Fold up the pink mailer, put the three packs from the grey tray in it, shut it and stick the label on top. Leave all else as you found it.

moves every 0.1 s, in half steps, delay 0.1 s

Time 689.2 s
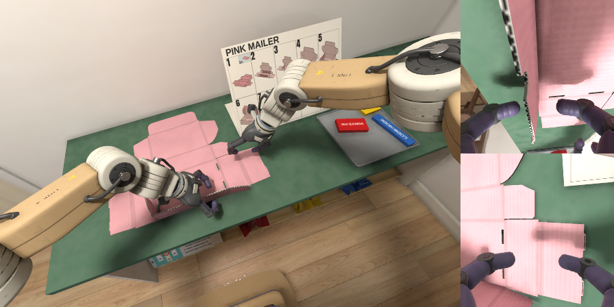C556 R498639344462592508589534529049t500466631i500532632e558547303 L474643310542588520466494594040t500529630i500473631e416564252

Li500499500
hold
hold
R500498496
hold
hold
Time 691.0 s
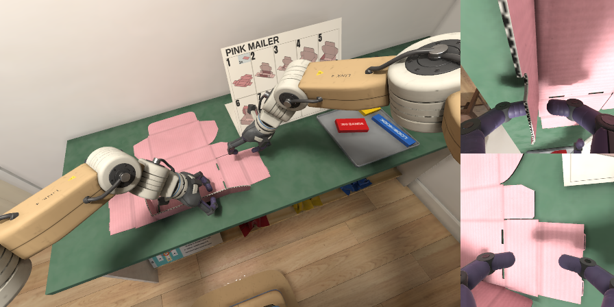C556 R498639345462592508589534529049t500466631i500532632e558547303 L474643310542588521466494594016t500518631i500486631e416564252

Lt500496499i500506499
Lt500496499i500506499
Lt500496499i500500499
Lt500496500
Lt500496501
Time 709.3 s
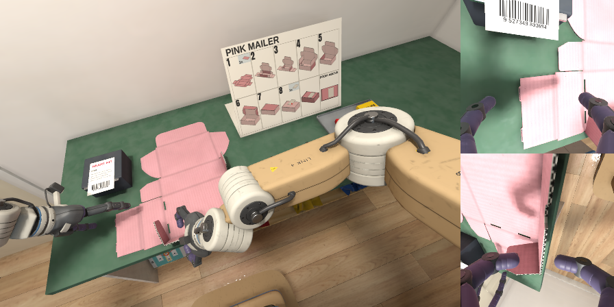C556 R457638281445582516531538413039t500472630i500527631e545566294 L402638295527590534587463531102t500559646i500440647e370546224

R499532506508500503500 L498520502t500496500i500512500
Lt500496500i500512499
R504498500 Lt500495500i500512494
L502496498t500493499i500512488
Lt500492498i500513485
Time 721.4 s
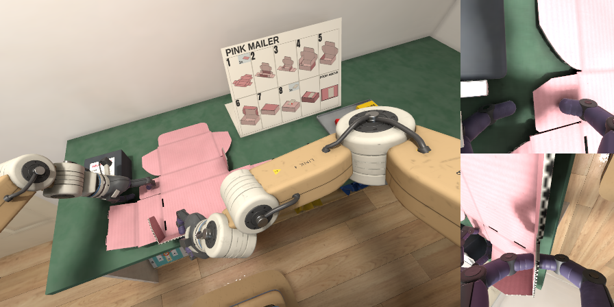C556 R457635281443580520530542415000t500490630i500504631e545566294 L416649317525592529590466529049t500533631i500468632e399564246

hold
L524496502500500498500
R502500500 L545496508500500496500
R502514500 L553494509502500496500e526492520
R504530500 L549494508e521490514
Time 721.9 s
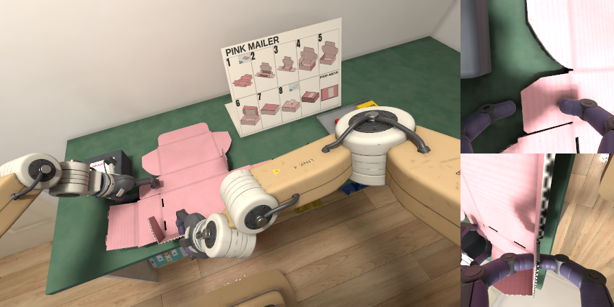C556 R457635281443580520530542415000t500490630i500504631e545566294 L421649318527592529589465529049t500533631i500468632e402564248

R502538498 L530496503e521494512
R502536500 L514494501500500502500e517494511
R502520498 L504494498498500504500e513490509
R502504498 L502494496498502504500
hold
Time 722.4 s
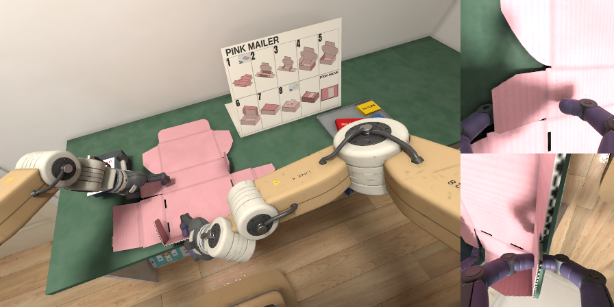C556 R457644281443580520530542415000t500490630i500504631e546570292 L428649320527592529589465529050t500533631i500467632e405562250

L501496494500500502500
hold
hold
R502462498t500511493i500480484 Li500501500
R505432494t500504498i500492495
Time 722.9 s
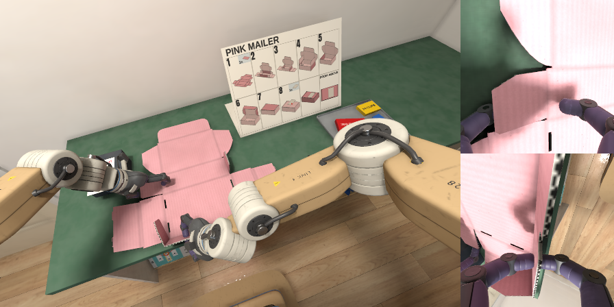C556 R457644281443580520530543415000t500490630i500504631e546571292 L427649320525592528590466529050t500533631i500467632e405561250

R519448484500502500500t500499500i500501500 Li500502499
R530474477502502498500t500497500i500503500 Li500501500
R535462485507494493500t500495500i500505500
R535440505517484484500t500484499i500520499 Li500499500
R526446542534468471500t500481500i500525498
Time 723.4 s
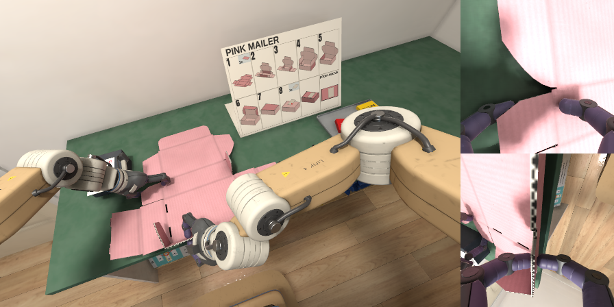C556 R463631278444580521532544416004t500487631i500507631e547565295 L428649320525592528590466529049t500533631i500468632e405561250

R514464573547452458500t500487501i500520499
R512474587550444451500t500496501i500508500
R514478589552444451500
R516480587552444453500e470438499
R515482579547448458500t500501499i500499500
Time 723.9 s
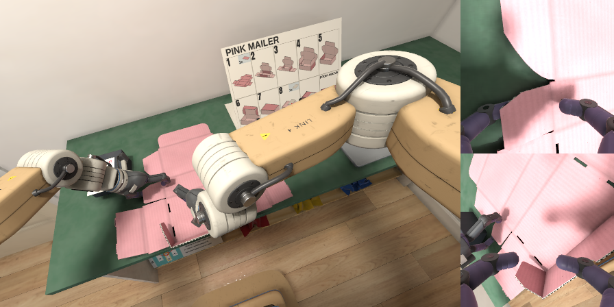C556 R468622297463586535578549461041t500471631i500529631e538546298 L427649320526592528590466529050t500533631i500467632e405561250

R510486549530468473500 Li500501500
Rt500500499
R502496498502498500500
hold
R502498498
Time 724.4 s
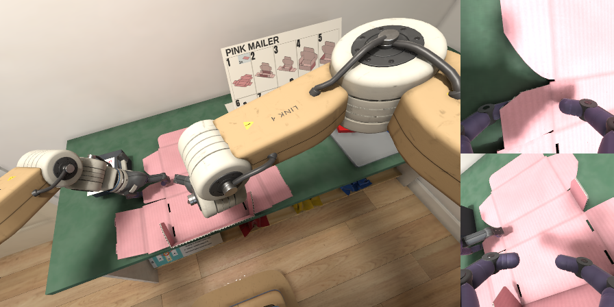C556 R470620308470584545593537492040t500472630i500528631e535539297 L427649320526592528590466529049t500533631i500467632e405561250

R500502500504498496500t500495501i500506502
R497526508524480478500t500492508i500513515
R491554517545460460500t500477515i500522515
R488566525549458458500t500479513e436548455
R487572533541464464500i500513504e462572461
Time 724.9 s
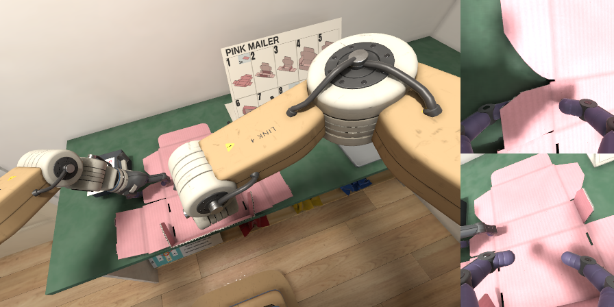C556 R469627311476580555597521512063t500462638i500541643e527542293 L428649320525592528590466529049t500533631i500467632e405561250

R486574541524478480500t500495502e494578476
R490564543e515566491
R497538530t500498500e514540497
R501510510
hold
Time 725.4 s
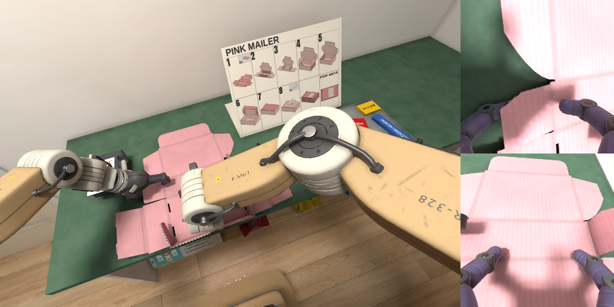C556 R465644321479572566595500530091t500447646i500554647e523558287 L428649320525592528590466529049t500533631i500468632e405561250

hold
hold
hold
R504496500
hold
hold
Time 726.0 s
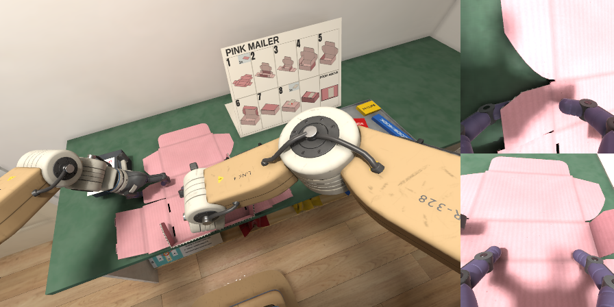C556 R465644321478572566595500531092t500445646i500554647e524558287 L427649320526592528590466529049t500533631i500468632e405561250

hold
R509506489502498500500e510512503 Li500499500
R517514483502496500500e520524504 L504496496
R519518482502494500500 L509496493500498502500
R515518485 L515496491500494504500
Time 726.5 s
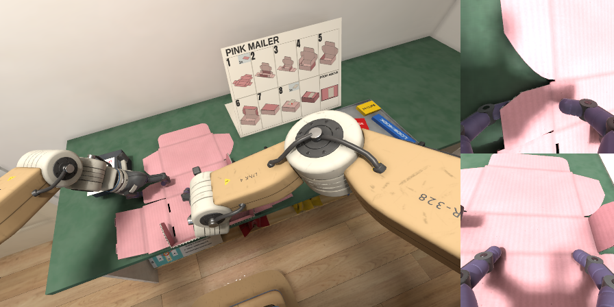C556 R467646319477572566595500533092t500445646i500554647e526561288 L428649320525592528590467529050t500533631i500467632e405561250

R509518487500498500500 L515498491501494506500
R503518494 L515496493500496504500i500501499
L511496493500496502500
R504512498 L506496495i500502499
Li500503499
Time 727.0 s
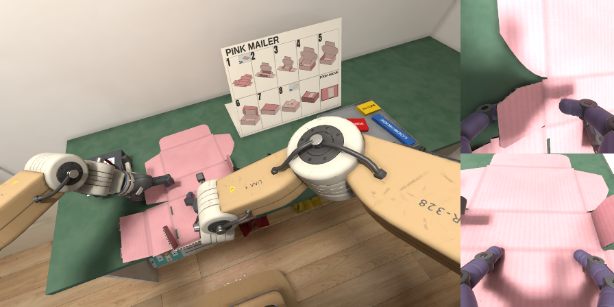C556 R468649318476571567594500534093t500446646i500555646e527563287 L431649318521593530589469533051t500533631i500466632e404562249

Ri500499501
Ri500498501
hold
Rt500499500 L502496500i500503500
L502496502
Rt500498500
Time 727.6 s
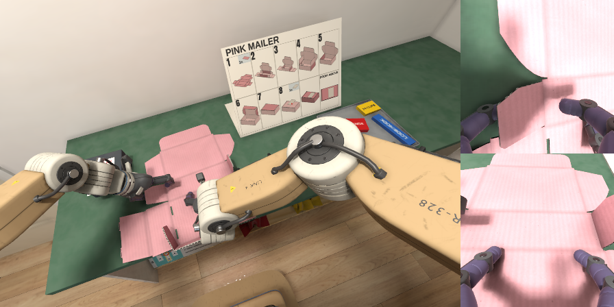C556 R468649318476571567594500534093t500446646i500555646e527563287 L431649318521593530589469533050t500533631i500467631e404562249

Ri500497501
hold
hold
L511470493502498500500
L525444490506496499500
Rt500499501i500497502 L542448500506496499500i500502499
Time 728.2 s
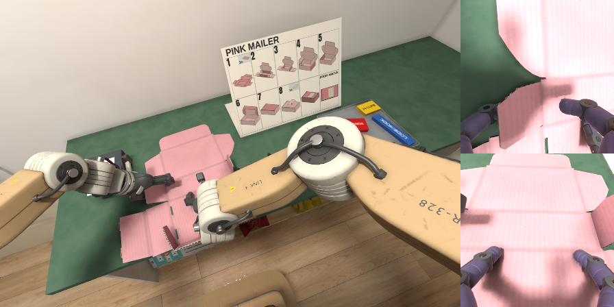C556 R468649318476571567594500534093t500445646i500555646e527563287 L432646318521593531589469533049t500533631i500468632e402562248

L560468515506496501500
L570492524506498503500
Rt500498500 L571512526506498505500
L564532523507498507500
Rt500499500 L547540514505498508500i500501500
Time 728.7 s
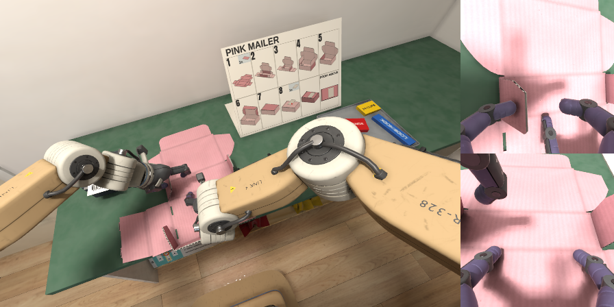C556 R468649318476571567594500534093t500445646i500555647e527563287 L447641323518591537589469534049t500533631i500468631e409561251

Rt500504500i500493500 L512510503
Rt500508500i500488500 L477474492498500498500i500499500
Rt500510500i500487500 L454460484495502494500
Rt500507501i500489501 L446462481494502497500
Rt500505501i500491501 L444456483488502505500i500499501
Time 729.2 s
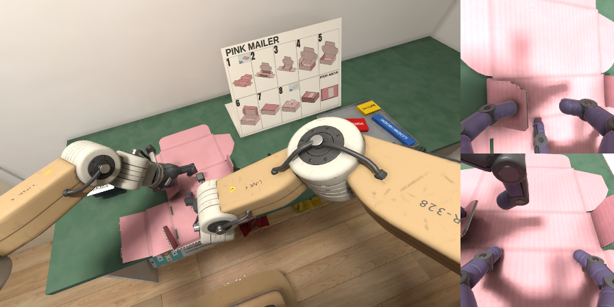C556 R468649318476571567594500534093t500446646i500555646e527563287 L447641323517591537589470534048t500533631i500468631e410561252

Rt500503501i500493501 L451450490485504511500
Ri500495501 L454444498484506519500
Rt500502500i500496501 L460446503484506523500
L476464504489504517500
Rt500501500i500497501 L494486501
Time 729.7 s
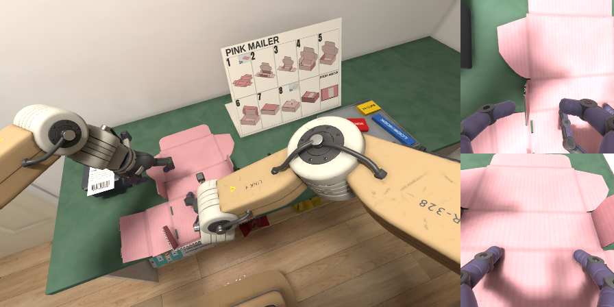C556 R468649318476571567594500534092t500446646i500555646e527563287 L433628321506596525593485533049t500533631i500467632e411548256

hold
Ri500498501
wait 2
Rt500500501
L500498496
hold
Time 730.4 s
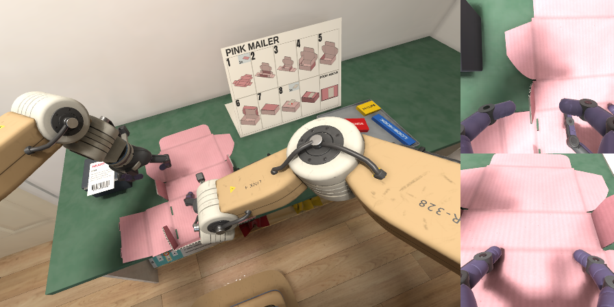C556 R468649318476571567594500534093t500446646i500555646e527563287 L432627322504597524594488533049t500533631i500467632e413547256

hold
L502498498
hold
Lt500502502i500498502
Lt500510509i500489509
Lt500520514i500475514
Lt500533513i500469513
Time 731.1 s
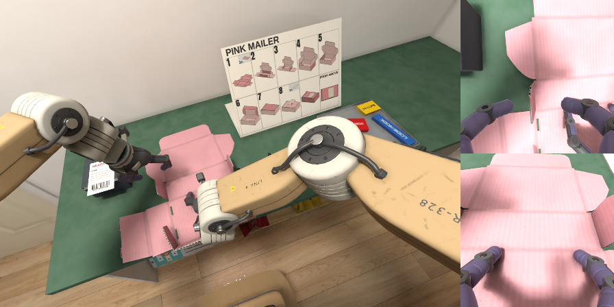C556 R468649318476571567594500534093t500446646i500555646e527563287 L432627322504597524594488533062t500539637i500461637e413547256

Lt500531506i500474507
Li500483501
Lt500509499i500491500
Li500495499
hold
L502508496t500488500i500512500
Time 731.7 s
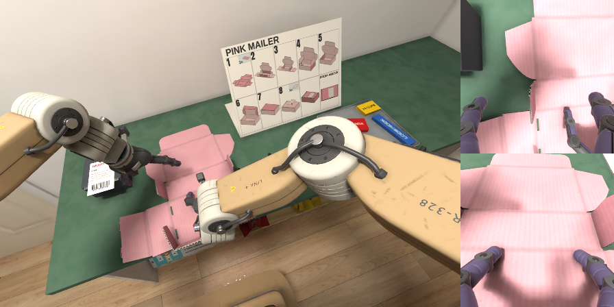C556 R468649318476571567594500534093t500446646i500555646e527563287 L432627322504597524594488533126t500575646i500426647e413547256

L499526494500498500500
L499538494t500489500i500511500
L501542494t500493499i500510499
L504542496t500494500i500511500
L502542498t500494500i500511500
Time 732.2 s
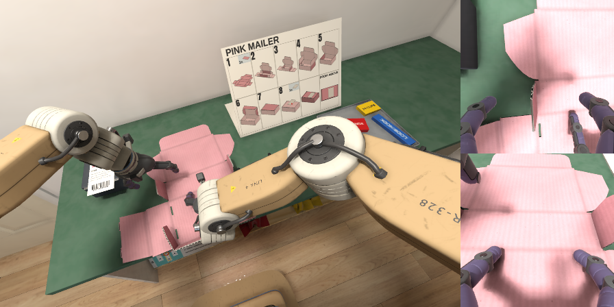C556 R468649318476571567594500534093t500446646i500555646e527563287 L432635321504597523593488534104t500561646i500440647e414551256

L502536498t500494500i500512500
L502528498t500493500i500512500
L500520498t500493500i500511500
L500508496t500492500i500512500
Lt500492500i500512500
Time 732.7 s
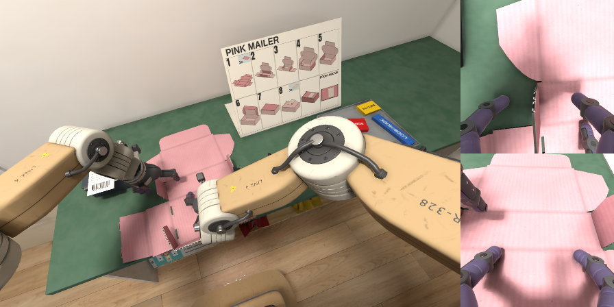C556 R468649318476571567594500534093t500446646i500555646e527563287 L432645321504597523593488534077t500551646i500458647e419556256

Lt500492500i500512500
Lt500492500i500512500
Lt500498500i500505500
Lt500495500i500506500
Lt500495500i500506500
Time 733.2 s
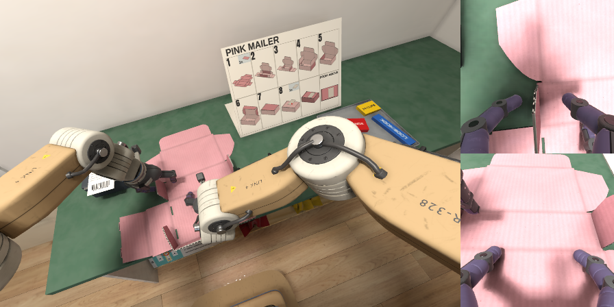C556 R468649318476571567594500534093t500446646i500555646e527563287 L432645321504597524593488534050t500540646i500474647e418557255

hold
Lt500495500i500506500
Lt500495500i500506500
Lt500494500i500506500
Lt500494500i500506500
